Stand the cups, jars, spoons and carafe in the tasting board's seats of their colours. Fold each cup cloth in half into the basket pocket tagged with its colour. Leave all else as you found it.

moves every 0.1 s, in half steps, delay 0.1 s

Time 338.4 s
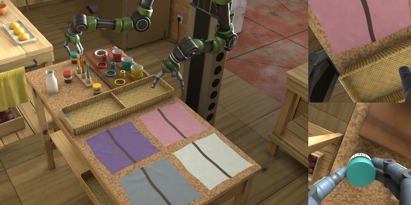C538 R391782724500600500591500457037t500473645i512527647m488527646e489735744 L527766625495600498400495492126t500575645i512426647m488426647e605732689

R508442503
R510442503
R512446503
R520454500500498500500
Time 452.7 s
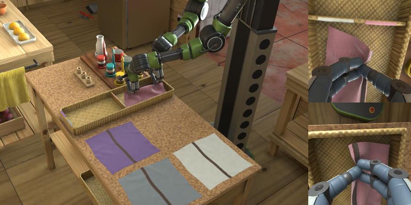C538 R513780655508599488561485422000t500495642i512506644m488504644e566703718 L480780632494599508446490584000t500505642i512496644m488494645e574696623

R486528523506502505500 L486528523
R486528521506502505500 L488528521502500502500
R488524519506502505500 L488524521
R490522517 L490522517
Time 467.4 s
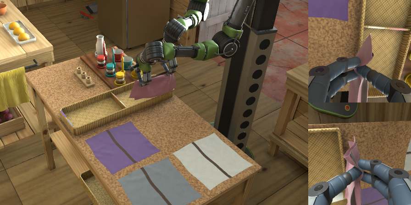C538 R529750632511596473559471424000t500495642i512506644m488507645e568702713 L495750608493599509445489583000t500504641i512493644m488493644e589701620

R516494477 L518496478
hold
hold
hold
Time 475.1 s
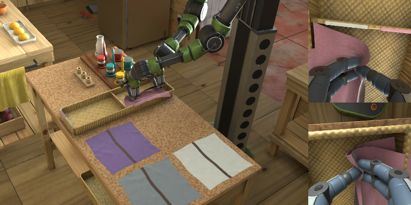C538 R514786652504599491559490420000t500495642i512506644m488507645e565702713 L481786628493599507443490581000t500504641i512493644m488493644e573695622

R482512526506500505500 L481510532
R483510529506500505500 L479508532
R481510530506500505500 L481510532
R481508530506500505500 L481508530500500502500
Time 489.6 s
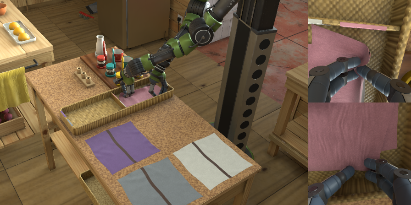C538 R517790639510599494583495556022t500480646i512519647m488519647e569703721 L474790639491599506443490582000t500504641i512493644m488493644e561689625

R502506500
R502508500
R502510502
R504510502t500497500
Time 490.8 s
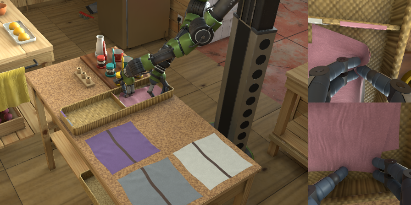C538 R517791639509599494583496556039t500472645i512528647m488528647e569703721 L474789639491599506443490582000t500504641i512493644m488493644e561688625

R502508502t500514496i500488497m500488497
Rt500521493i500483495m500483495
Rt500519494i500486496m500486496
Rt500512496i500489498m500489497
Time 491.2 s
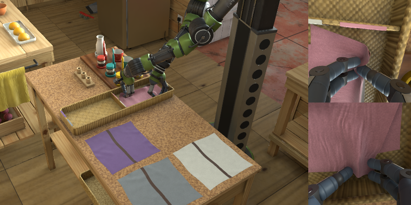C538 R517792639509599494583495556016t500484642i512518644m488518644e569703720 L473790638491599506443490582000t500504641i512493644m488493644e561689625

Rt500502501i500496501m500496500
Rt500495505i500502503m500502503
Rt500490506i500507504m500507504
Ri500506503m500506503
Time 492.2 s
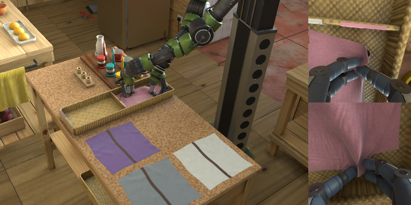C538 R517791639510599494583495556009t500488643i512513645m488515646e569703720 L474789639491599506443490582000t500504641i512493644m488493644e561689625

Rt500516492i500487495m500486494
Rm500489496
Ri500491497
R502496502t500506498i500494499m500495499
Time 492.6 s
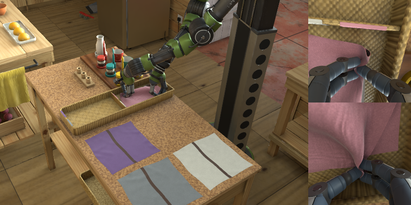C538 R517792639510599494583495556000t500495641i512507643m488506643e569703720 L474790638491599506443490582000t500504641i512493644m488493644e561689625

R499488506t500501501i500499501m500500501
R497480510500500502500t500501501i500499500
R495472512t500502500i500498499m500499500
R497468514500500504500i500497499m500498499
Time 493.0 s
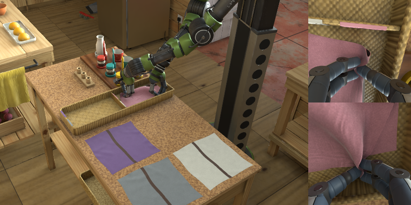C538 R517790640510599494583495556000t500494642i512508645m488507644e569703721 L474790638491599506443490582000t500504641i512493644m488493644e561689625

R497470514t500503499
R499474512
R499484508
Rm500497499
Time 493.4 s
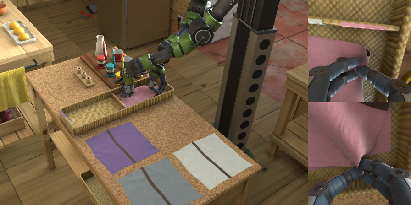C538 R516785642508599494583497556000t500495642i512508645m488507644e571704724 L474789639491599506443490582000t500504641i512493644m488493644e561689625

hold
hold
R493492511502500502500i500496499
R486484521
R481478534502500504500
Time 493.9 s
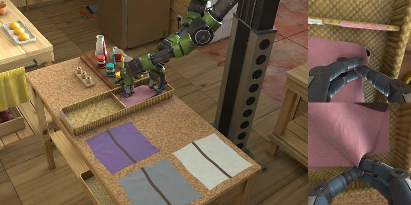C538 R515785643508600494583496556000t500495642i512508645m488507644e571704725 L474790638491599506443490582000t500504641i512493644m488493644e561689625

R480474540500498504500
R482478539500498504500
R487482531
R494492518500496502500
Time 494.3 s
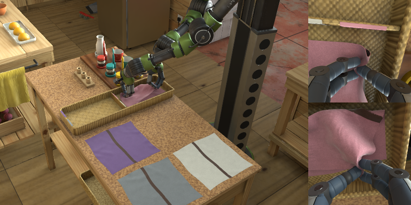C538 R512781648506600495582498557000t500494642i512507645m488506644e574704729 L474790639491599506443490582000t500504641i512493644m488493644e561689625

R503506508
R510518499500494502500
R514526495500494502500
R517528489502494500500
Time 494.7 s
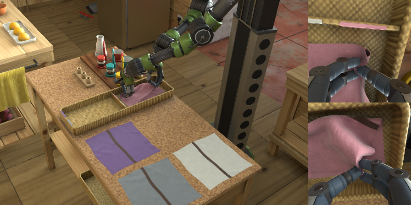C538 R512781651505600495581499558000t500494642i512507645m488506644e574704730 L474790639491599506443490582000t500504641i512493644m488493644e561689625

R517528487502494500500
R518526484504494500500
R518524484504494502500
R518522484504496502500
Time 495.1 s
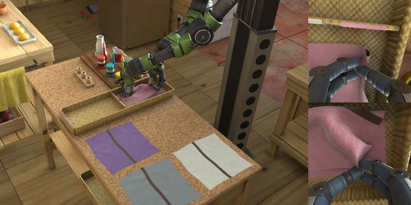C538 R514786649505600496579498561000t500494642i512507645m488506644e574704728 L474790639491599506443490582000t500504641i512493644m488493644e561689625

R516518483504496500500t500503499
Rt500500501i500499499m500499500
R507506495t500495502i500503500m500504501
Rt500491503i500506501m500507502
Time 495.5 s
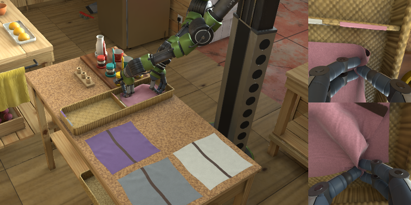C538 R516789646505600499578497563000t500494643i512507645m488506645e572704726 L474790639491599506443490582000t500504641i512493644m488493644e561689625

Rt500491502i500507502m500507502
Ri500505501
Rt500495501i500505501m500505501
Rt500493500i500508500m500508500
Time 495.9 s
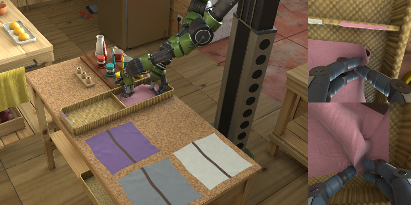C538 R517790646505600499578497563011t500485645i512513646m488513647e572704726 L474790639491599506443490582000t500504641i512493644m488493644e561689625

hold
hold
Rt500498500i500502500
hold
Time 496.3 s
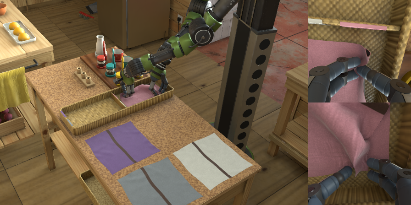C538 R517790646505600499578497563025t500479645i512521647m488520647e572704726 L474790639491599506443490582000t500504641i512493644m488493644e561689625

Rt500496500i500503500m500503500
R502496500m500503500
R502494500t500496500i500504500m500504500
R500492500t500496500i500504500m500505500
R500488500i500504500
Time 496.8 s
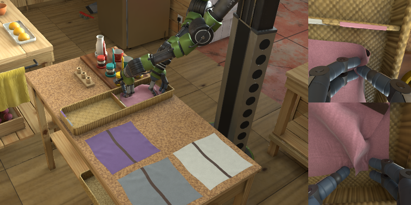C538 R517789646505600499578497563032t500475645i512524647m488523647e572704726 L474790639491599506443490582000t500504641i512493644m488493644e561689625

R498478500t500497500i500503500m500503500
R498468500t500497500i500503500m500503500
R496458498t500498500m500502500
R496456498
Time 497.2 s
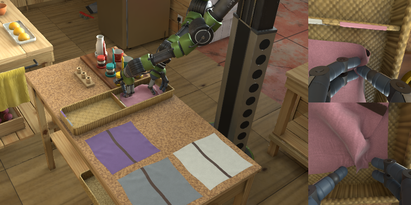C538 R516787646505600499578497563040t500471646i512528647m488528647e572704726 L474790639491599506443490582000t500504641i512493644m488493644e561689625

R498466500
hold
hold
hold
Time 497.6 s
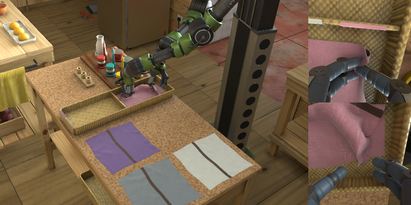C538 R515781645505600499578497563042t500470646i512529647m488529647e573704727 L474790639491599506443490582000t500504641i512493644m488493644e561689625

hold
R502504496498502502500
R503510490494502503500i500499500
R503518486491504505500t500501500
R501522484489504507500
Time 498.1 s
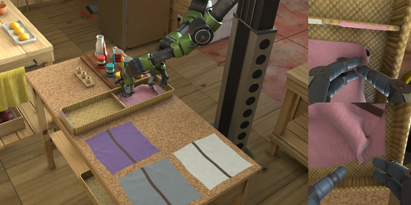C538 R515781645505600498578498562042t500470646i512529647m488529647e573704727 L474790639491599506443490582000t500504641i512493644m488493644e561689625

R502524482489504507500
R504522482487504509500m500499500
R503520484489504507500
R505516488490502505500
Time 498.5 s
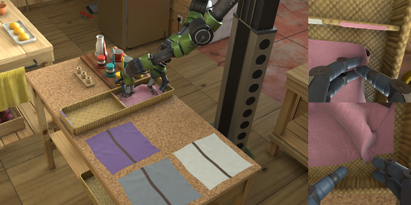C538 R515785642500600492579504561041t500471646i512528647m488529647e573704727 L474790639491599506443490582000t500504641i512493644m488493644e561689625

R503512492
hold
R502502498
hold
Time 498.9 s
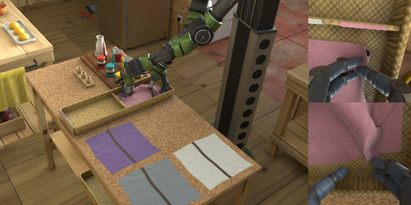C538 R516787640498599488580509560040t500471646i512528647m488528647e573704727 L474790639491599506443490582000t500504641i512493644m488493644e561689625

hold
R502504500
R502510502
R502514502
R500516500
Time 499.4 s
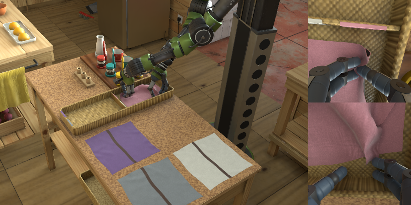C538 R516789640498599488580509560040t500471646i512528647m488528647e573704727 L474790639491599506443490582000t500504641i512493644m488493644e561689625

R500516500
R500514500
hold
R502508502
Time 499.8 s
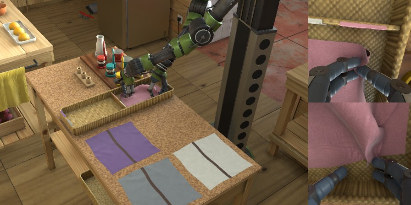C538 R515790640498599488580509560040t500471646i512528646m488528647e572704726 L474789639491599506443490582000t500504641i512493644m488493644e561689625

R504508504
R508506505
R511506507500500500500
R513506509i500501502
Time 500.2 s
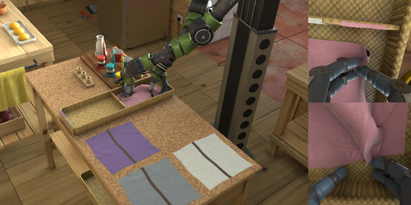C538 R516791640498599488580509560039t500471646i512526645m488528647e572704726 L474789639491599506443490582000t500504641i512493644m488493644e561688625

R515506511502500498500i500503502
R517504514
R517504514i500507503
R517504514500500498500i500509503
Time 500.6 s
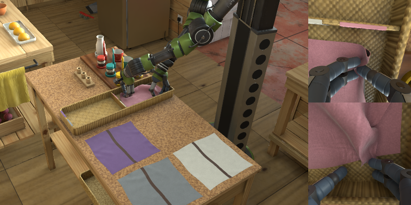C538 R518791641499599489580507560037t500471646i512523645m488528647e573704727 L474790639491599506443490582000t500504641i512493644m488493644e561689625

R515506513i500510503
R513506511500500498500i500511503
R511506509502500498500i500512503
Ri500513503
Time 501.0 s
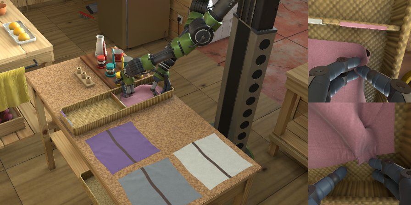C538 R519791643500599489580507560037t500471646i512523646m488528647e574704728 L474790639491599506443490582000t500504641i512493644m488493644e561689625

R506498505i500514503
R504488504500500498500
R502478502500500496500i500513502
R500468502
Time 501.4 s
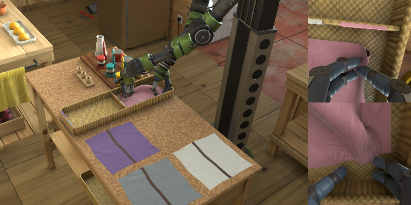C538 R520790643501599490580505560042t500471646i512533648m488528647e574704729 L474790638491599506443490582000t500504641i512493644m488493644e561689625

R494458499502502498500i500497499
R488450501502504500500i500492498
R484448501504506502500i500492498
R482452502504506502500i500495499
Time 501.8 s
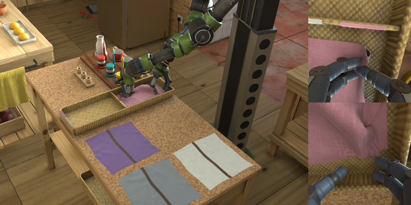C538 R519784643502600491581504559042t500471646i512532647m488528647e575704730 L474789639491599506443490582000t500504641i512493644m488493644e561689625

R486466503
R492480501
R498492500500502500500i500499500
hold
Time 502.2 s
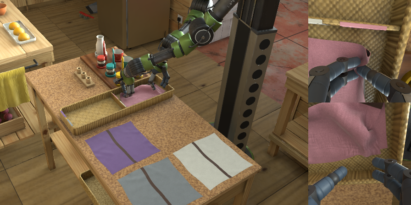C538 R516778643501600492582504557040t500471646i512529647m488528647e575704730 L474790639491599506443490582000t500504641i512493644m488493644e561689625

hold
hold
R504496500
R504494502 L502498498t500494497i500506497m500506497
R506492501 L504498498t500505502i500497501m500497501
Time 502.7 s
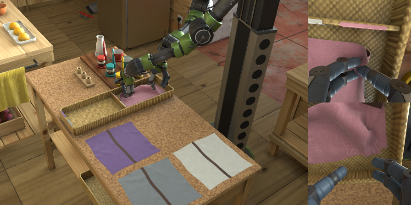C538 R516778643501600492582504557040t500471646i512528647m488528647e575704730 L474790639491599506443490582000t500504641i512493644m488493644e561689625

R506492501 Lt500512504i500492502m500492502
R506490499 L504496498t500517504i500488502m500488502
R504488500 L504492498t500511503i500492502m500492502
R504486500 L504484498t500508501i500493501m500493501
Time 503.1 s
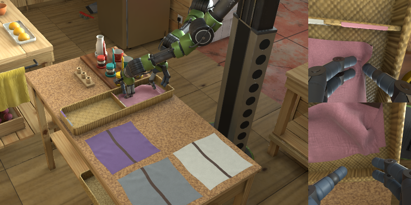C538 R517777643501600492582504557040t500471646i512528647m488528647e575704730 L474789638491599506443490582015t500517645i512485646m488485646e561689625

R504486500 L504474498t500504500i500495500m500496500
R504484500 L506462499i500496500m500496500
R506480501500502500500 L510452497t500503500i500496500m500496500
R506476501500504500500 L515446493500496500500
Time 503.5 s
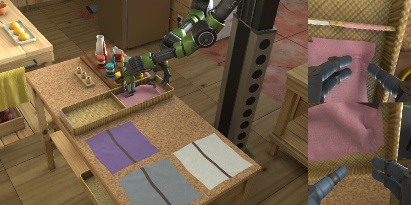C538 R517775643501600492582504557040t500471646i512528647m488528647e575704731 L474785638491599506443490582026t500522645i512479646m488479647e565691625

R508472501500506500500 L521442488500494500500t500504500i500496500m500496500
R508470501500508500500 L526438478502490498500
R506468499500510500500 L531438471502486496500t500504500i500496500m500496500
R506468499500510498500 L533438465503482494500
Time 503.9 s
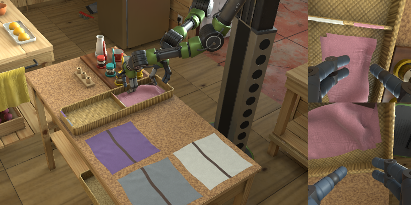C538 R518770643501600492584504554040t500471646i512528647m488528647e576704731 L477776635491599507441490580033t500526645i512475647m488475647e574696625

R506470497500510498500 L536442461503480494500t500503500i500497500m500497500
R506474497500508498500 L533448465503482494500
R506480499500508500500 L529456468501484494500
L520470480
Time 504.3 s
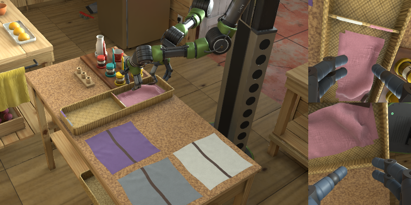C538 R519766643501600492587503550040t500471646i512528647m488528647e576704731 L482767629494600507432490573040t500529646i512472647m488472647e582699624

R504492500
hold
hold
hold
R502500498 L517496485500490500500
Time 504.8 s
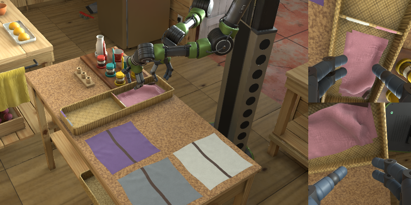C538 R519765643501600492588503548040t500471646i512528647m488528647e576704731 L484765627495600507430492571040t500529646i512472647m488472647e584700624

R504500496 L533494469500478498500
R507500493 L551494448500466498500
R511500491 L562494435500460496500
R511500489 L571492426498454496500
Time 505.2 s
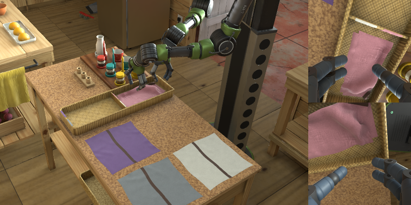C538 R519765642501600492588503548040t500471646i512528647m488528647e576704731 L488764623495600507424492564040t500529646i512472647m488472647e589701624

R511500487 L575490422498452496500
R509498485 L575492422498452496500
R512498483 L573494424498454496500
R512500481 L573496428498456496500
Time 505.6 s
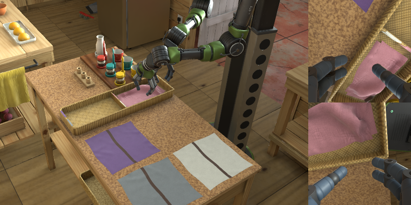C538 R521765640501600492588503548040t500471646i512528647m488528647e575704730 L499763611496600505410494543040t500529646i512472647m488472647e600703624

R514502479502498500500 L574498432498458496500
R514506475 L576502435498460496500
R515506469502498500500 L578504437496460496500
R517510465502496500500 L580508437496462496500
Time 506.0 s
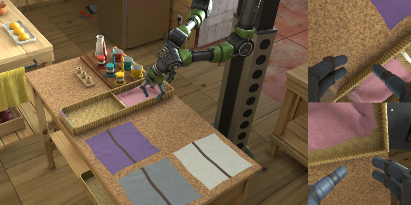C538 R523765636501600492587503549040t500471646i512528647m488528647e574704727 L510763599497600504402496520040t500529646i512472647m488472647e609704626

R519510464502496500500 L582510439496462496500
R520514462504496500500 L582512441498462498500
R520512458504496500500 L581514443498462498500
R520514458504494502500 L581516445498464498500
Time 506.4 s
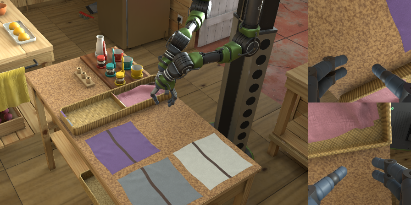C538 R525767630501600494586502550040t500471646i512528647m488528647e572704722 L523764589498600503400498499040t500529646i512472647m488472647e616704630

R520514458 L583518449498464498500
R520518456502494500500 L585520451498464498500
R520520452502496500500m500501500 L588524454496462498500
R523522446504494500500 L590528456496460498500
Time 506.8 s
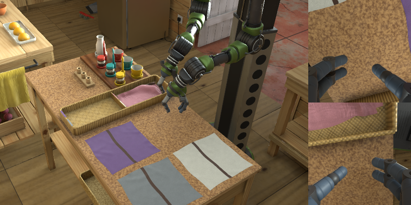C538 R528770623500600496585502553040t500471646i512528647m488528647e571703716 L535767580498600502402499479040t500529646i512472647m488472647e622704635

R525524442504494500500t500499500i500501500 L590530460496460498500t500501500i500499500m500499500
R523524442504494500500 L590532462498460498500
R521524444502494500500 L586534464498462498500
R519522449502496500500 L577532469498466498500
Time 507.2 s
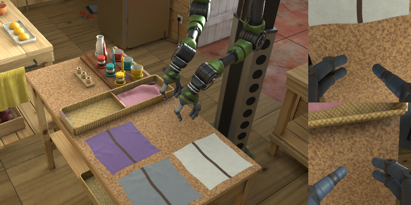C538 R531774614500600498583501555041t500470646i512528647m488528647e569700706 L549772572499600501409499458041t500530646i512471647m488471647e625702641

R516518459502496500500 L565528474498472498500
R510510473 L544518484
hold
hold
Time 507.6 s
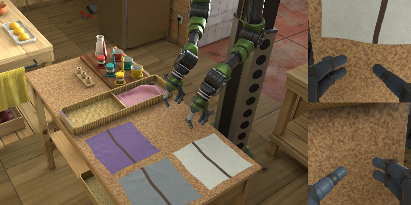C538 R534777607500600500582500557042t500470646i512529647m488528647e568697697 L560777567499600500417500444042t500530646i512471647m488471647e625702645

hold
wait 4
R500498502 L500498504
hold
hold
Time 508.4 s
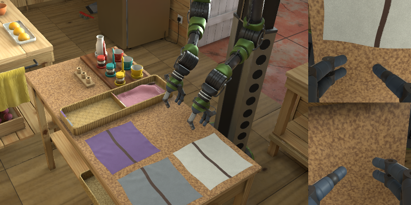C538 R534777606500600500582500557042t500470646i512529647m488528647e568697697 L561777567500600500418500443042t500530646i512471647m488471647e625702645

L500498502
hold
hold
B500503500
B499510500
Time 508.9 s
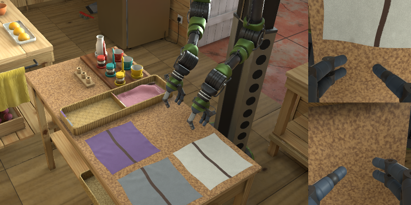C538 R534777606500600500582500557042t500470646i512529647m488528647e568697697 L561777567500600500418500443042t500530646i512471647m488471647e625702645

B497521500
B496532500
B495542500
B494550500
